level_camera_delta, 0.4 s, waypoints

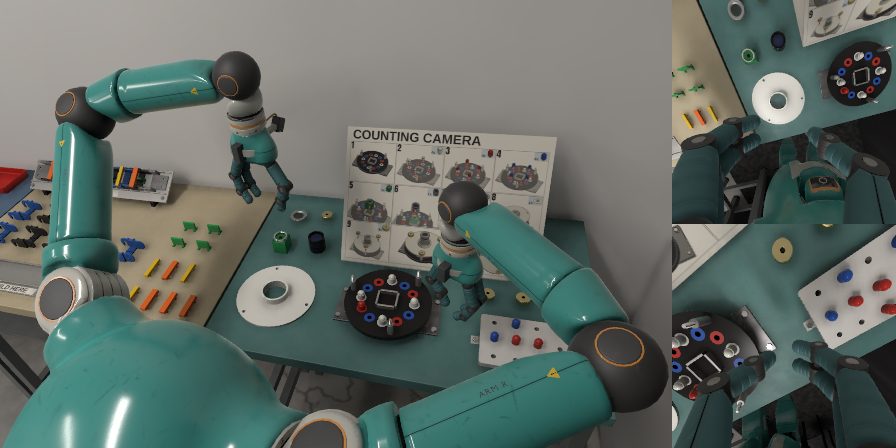R 149 703 571, 0 100 0, 70 0 -71, 17, tips 0 -17 145, 12 17 146, -12 16 146. L -179 528 702, 0 100 0, 82 0 -57, 52, tips 0 35 146, 12 -34 147, -12 -34 147. Base. Camera 789, -6 65 76, 100 9 0

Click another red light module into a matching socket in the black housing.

R597523470500551499499t500500500i500500500m500500500 L500500500500500500501t500500500i500500500m500500500
